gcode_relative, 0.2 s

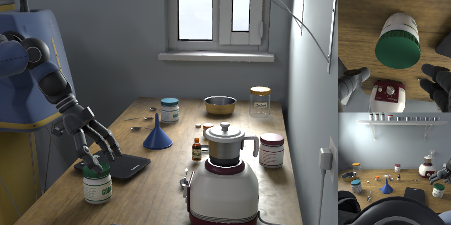R 662 -560 124, 56 -2 -83, -8 99 -7, 95, tips 0 -58 176, 15 59 178, -15 60 178. Base. Camera 1186 -1564 618, -30 91 -30, 95 30 -2

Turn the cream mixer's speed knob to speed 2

G91 G1 X36.1 Y-0.4 Z5.2 A-11.1 B-0.1 C4.3 S82.9
M100 (index) 0.0 -8.5 0.0
M100 (middle) 0.0 -8.1 0.0
